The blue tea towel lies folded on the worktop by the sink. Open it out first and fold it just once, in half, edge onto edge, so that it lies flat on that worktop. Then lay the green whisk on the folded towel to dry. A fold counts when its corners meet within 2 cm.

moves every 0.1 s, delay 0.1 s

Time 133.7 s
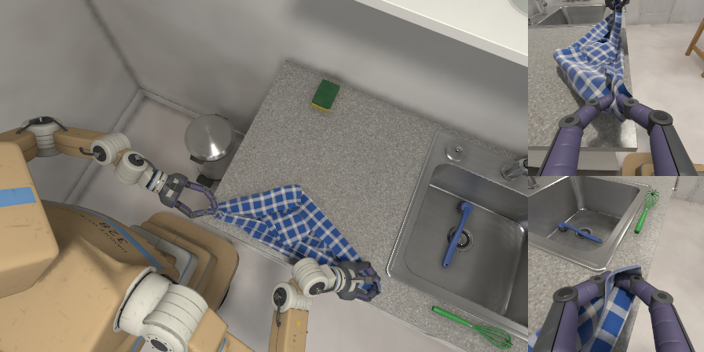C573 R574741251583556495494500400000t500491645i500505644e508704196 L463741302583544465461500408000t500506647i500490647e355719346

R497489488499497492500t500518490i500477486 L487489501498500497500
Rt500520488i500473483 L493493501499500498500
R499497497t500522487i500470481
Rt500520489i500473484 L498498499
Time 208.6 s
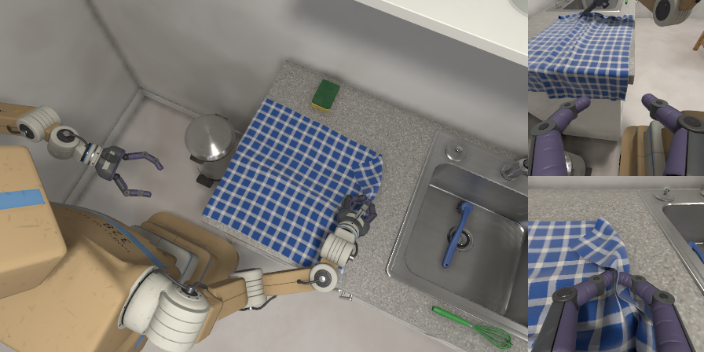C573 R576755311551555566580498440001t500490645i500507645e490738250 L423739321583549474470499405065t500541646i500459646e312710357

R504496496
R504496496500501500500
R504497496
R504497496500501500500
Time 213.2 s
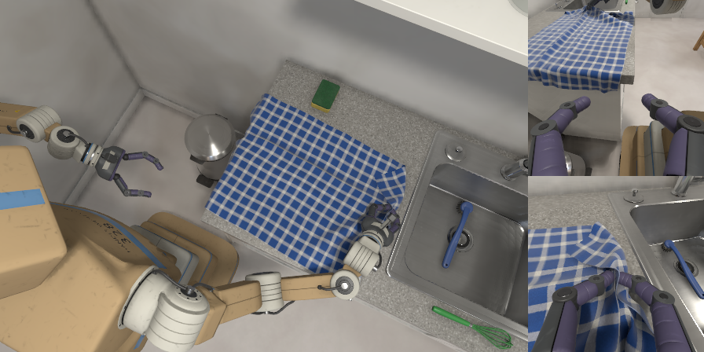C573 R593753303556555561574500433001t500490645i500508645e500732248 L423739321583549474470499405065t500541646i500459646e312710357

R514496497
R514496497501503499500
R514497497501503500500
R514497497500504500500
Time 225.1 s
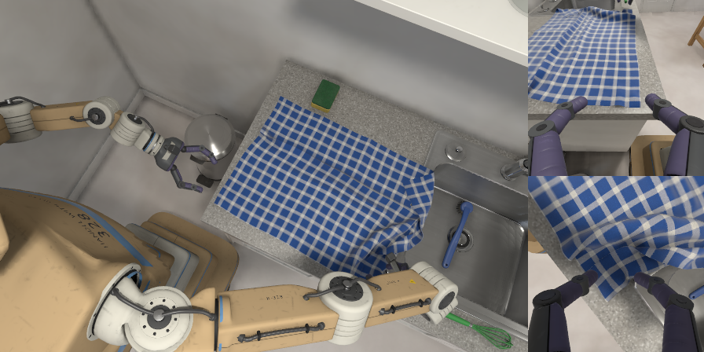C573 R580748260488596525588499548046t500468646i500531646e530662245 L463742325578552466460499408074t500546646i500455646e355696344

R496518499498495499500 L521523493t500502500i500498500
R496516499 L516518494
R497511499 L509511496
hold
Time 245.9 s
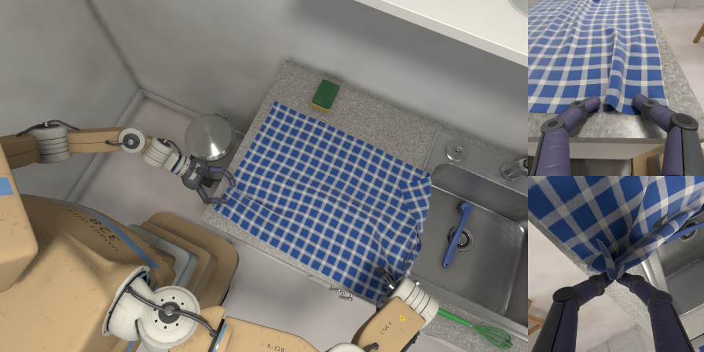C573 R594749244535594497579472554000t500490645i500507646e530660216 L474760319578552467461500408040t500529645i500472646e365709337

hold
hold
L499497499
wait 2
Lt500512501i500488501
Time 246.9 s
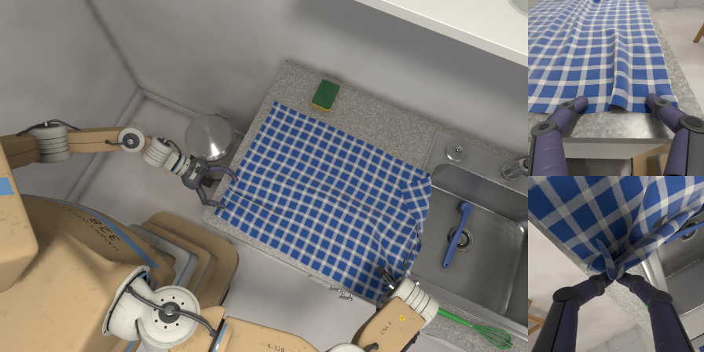C573 R594749244535594497579472554000t500490645i500507646e530660216 L474760319578552467461500408077t500548647i500454647e364709337

hold
hold
R494495502501500502500t500506498i500491496 L497491500t500496500i500504500
R489492505502500505500t500509496i500486493 L495482500t500493500i500510500
R483488509503500507500t500510496 L490477501500500499500t500498500i500502500
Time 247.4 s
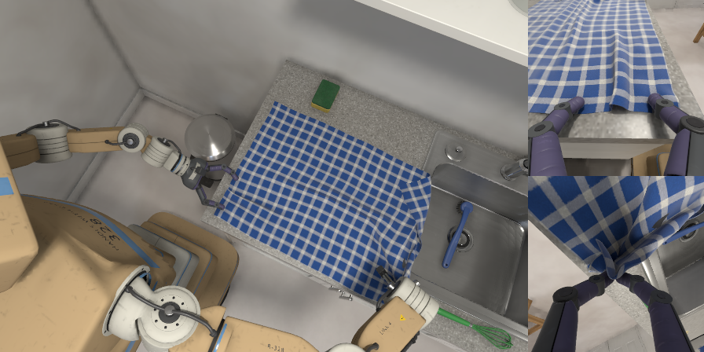C573 R593749244534594497579472554000t500490645i500507646e530660216 L474759319578552467461500408080t500549646i500452647e364709338

R479485511503500509500i500485493 L485476502499500498500t500495500i500507500
R478484512504500510500 L477478502t500499500i500499500
R478485512504500510500 L472482502499501498500t500498500i500501500
R478488512505499510500 L467485501499501498500
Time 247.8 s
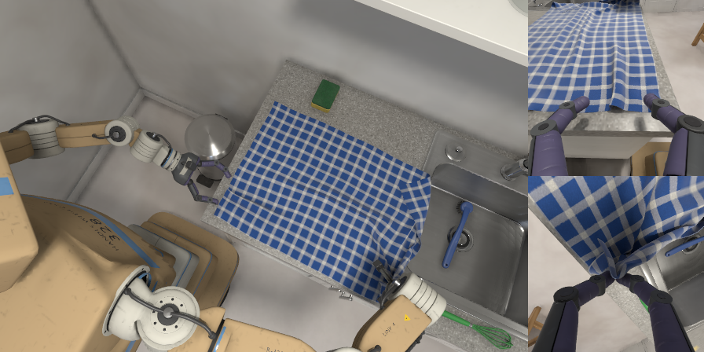C573 R586744248523597502582479553000t500491645i500507646e530658215 L468750320579551467461500408068t500543646i500458647e357710341

R476490512505499509500 L463487501499501498500i500501500
R475491512504499508500 L461488501499500498500e463502507
R474492513503499507500 L461488501498500497500
R475492513503499506500 L462488502t500496499i500506499
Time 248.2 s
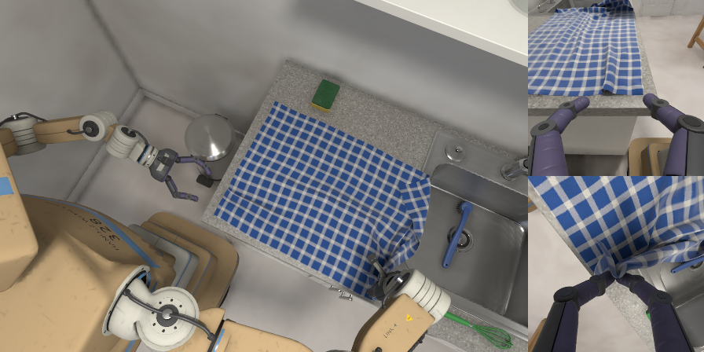C573 R575740255510599509584487553000t500491645i500507646e530657215 L452744320581548466461500408068t500543646i500458647e338712344

R474492513504499506500 L463487502499501498500t500500499i500501500
R474493513504499505500 L464485501t500499500
R475494513503499505500 L468486500t500501500
R474493513503499506500 L473487500
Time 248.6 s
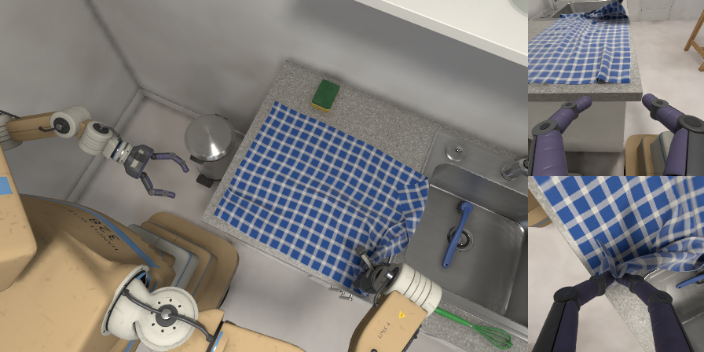C573 R565738260502599514584491554000t500491645i500507646e529656213 L437738321582546465461500408065t500542646i500460647e323710345

R473493513504499506500 L480490499i500499500
R473494513504499506500 L489494498
R474495513504499506500
R474496513504499506500
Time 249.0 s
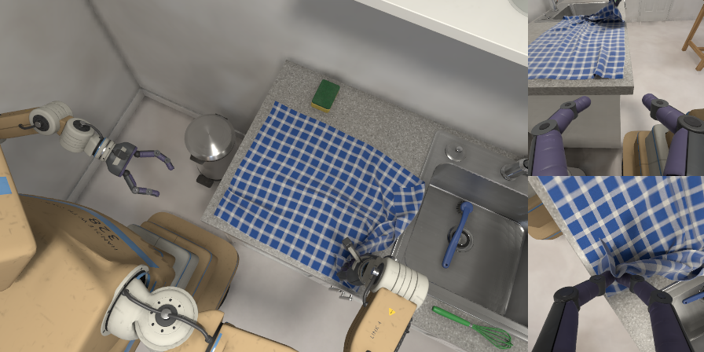C573 R556736265495598518584494554000t500491645i500507646e528656211 L431735321582546465461500408065t500542646i500460647e319709346

R473496513504499505500
R473496512503499505500
R472497512503499506500
R472498512504498505500
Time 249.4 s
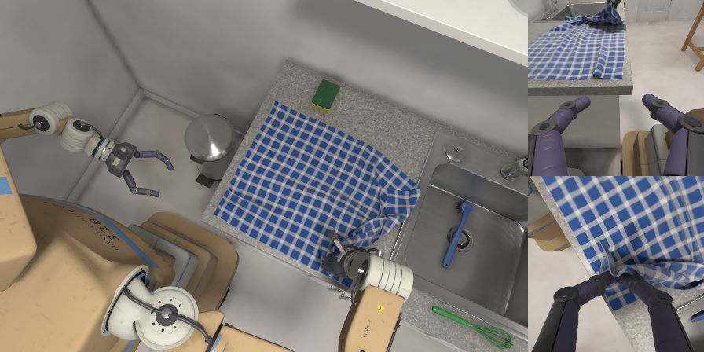C573 R544735272487597522583499555000t500491645i500507646e528655210 L431735321582546465461500408066t500542646i500459647e319709346

R473499512504499504500
R473500512504499503500
R474501512503499503500
R473501512503499503500
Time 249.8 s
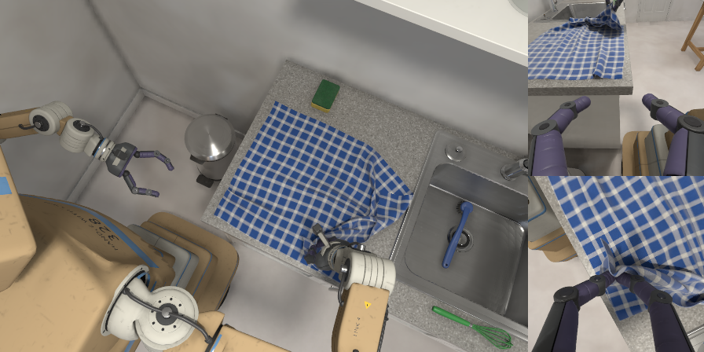C573 R534735276482595526583500556000t500491645i500507646e528655209 L431735321582546465461500408066t500542646i500459647e319709346

R473502512503499502500
R474503512504499502500
R474503511504499502500
R474504511503500502500
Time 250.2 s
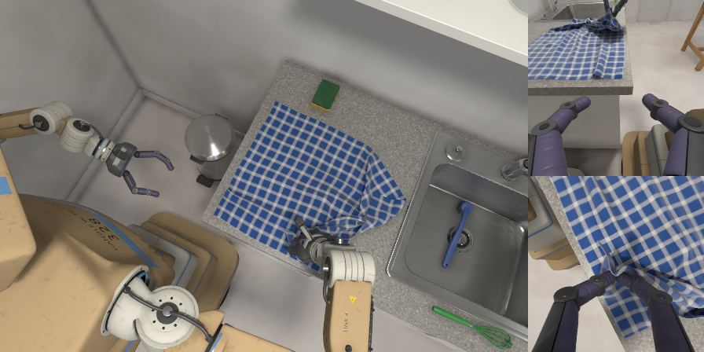C573 R523737282478593531582500558000t500491645i500507646e528656210 L431735321582546465461500408066t500542646i500459647e319709346

R473505512503499503500
R473504513503499503500
R473504512504499502500
R473504512504499502500
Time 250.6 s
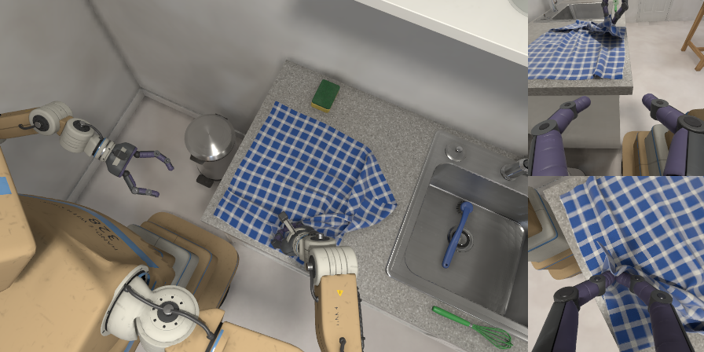C573 R513739287475591533581501558000t500491645i500507646e529657212 L431735321582546465461500408066t500542646i500459647e319709346

R473504512503500502500
R473505511502500502500
R474506510502500501500
R474507511502500501500
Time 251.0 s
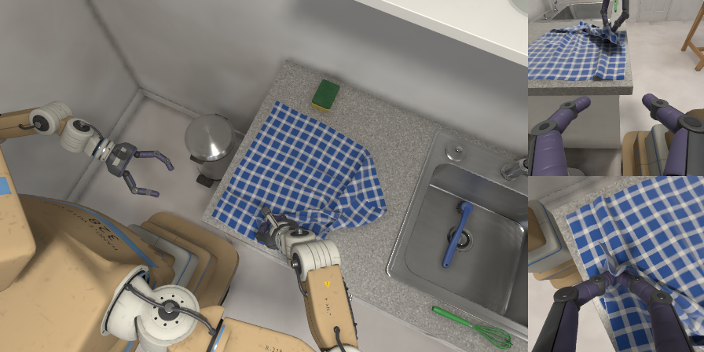C573 R501742293472589537581501559000t500491645i500507646e530661217 L431735321582546465461500408066t500542646i500459647e319709346

R474508510e504508517
R475508510501500501500
R475508511502500501500
R479507508
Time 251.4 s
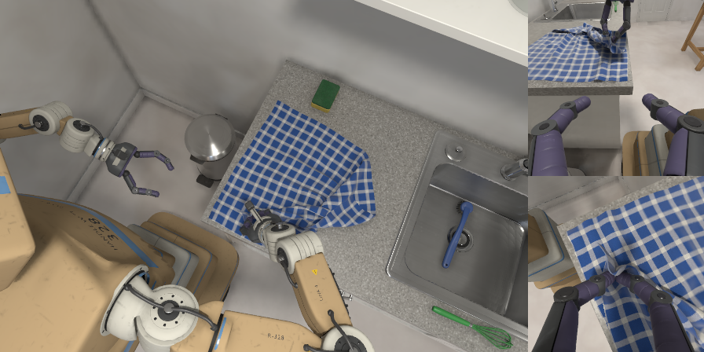C573 R492745297471588539581501559000t500491645i500507646e531664223 L431735321582546465461500408066t500542646i500459647e319709346

R484504506
R491501503
hold
hold
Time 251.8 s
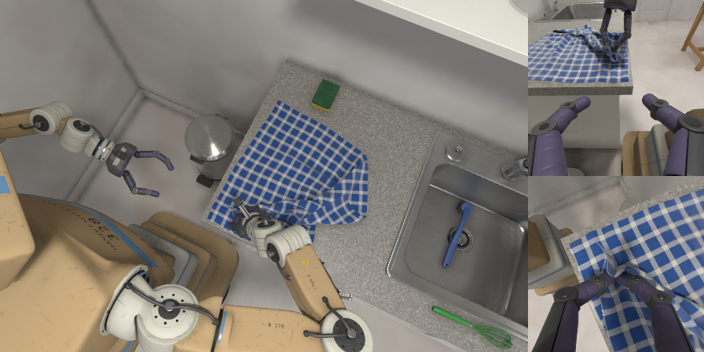C573 R486748300471587539581501559000t500491645i500507646e532667227 L431736321582546465461500408066t500542646i500459647e319709346

hold
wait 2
R501499500 L499499501
hold
R500499500 L499499500
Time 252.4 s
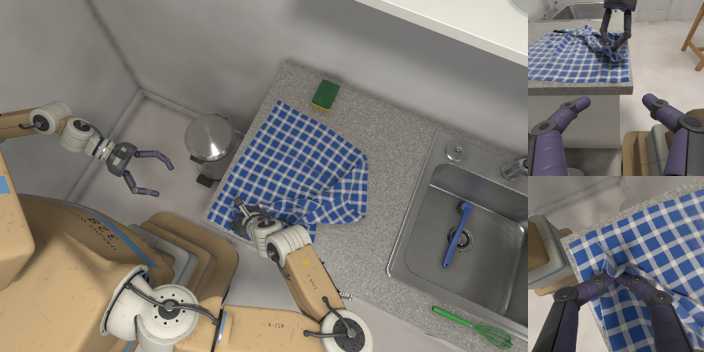C573 R486748300471587539581501559000t500491645i500507646e532667227 L431736321582546465461500408066t500542646i500459647e319709346

hold
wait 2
R497499499501498500500
R494499499501495500500
R492499499501493500500
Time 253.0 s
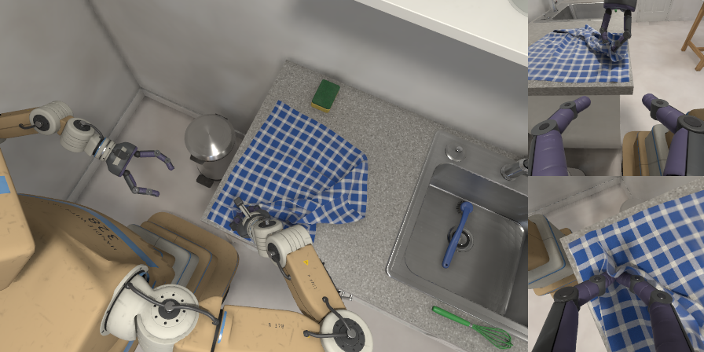C573 R486748300469587539579500561000t500491645i500507646e531667227 L431736321582546465461500408066t500542646i500459647e319709346

R490500500501491500500
R489501500501490501500
R488502500501490501500
R488502499501490501500
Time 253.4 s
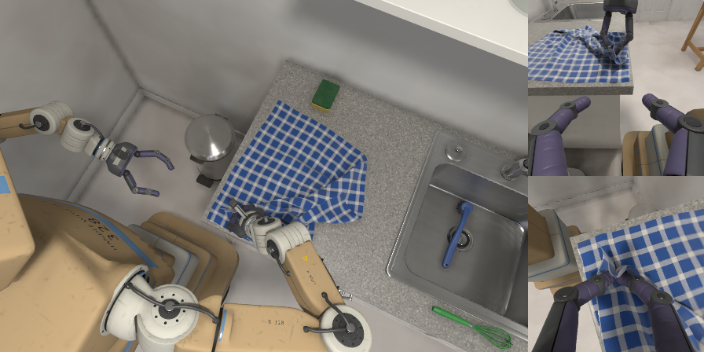C573 R482749300464586537571500570000t500491645i500507646e532668229 L431736321582546465461500408066t500542646i500459647e319709346

R487503498501490500500
R487504498501490500500e501503512
R487506499501490500500
R488508500500490500500
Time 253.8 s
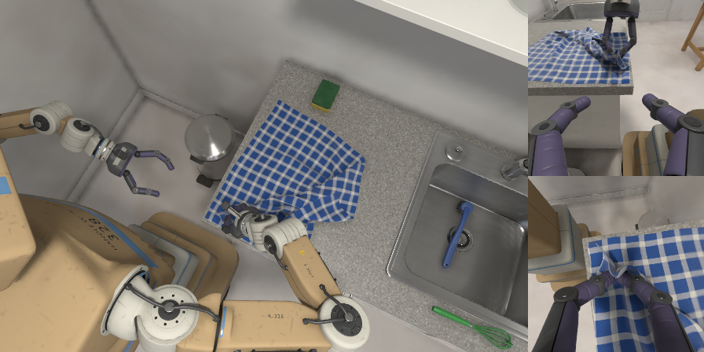C573 R477751300459585532560499580000t500491645i500507646e532670233 L431736321582546465461500408066t500542646i500459647e319709346

R487509499500490501500
R489509499500492500500
R492507499500494500500
R494503500
